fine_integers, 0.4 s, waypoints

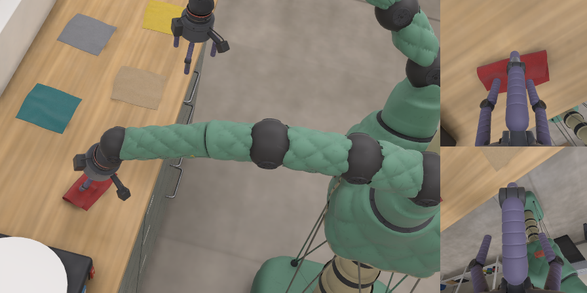R 628 -124 213, 0 0 -100, 0 -100 0, 102. L 797 205 46, 34 -22 -91, -9 -98 20, 56. Camera 461 1204 1494, 2 -64 -77, -97 -21 15
62802,-12390,21320,31411,-6,-37,10193,79714,20504,4580,28816,-790,5233,5571

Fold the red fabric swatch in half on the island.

62821,-12397,21303,31414,-10,-21,10200,79705,20887,5555,28768,2840,6120,5574
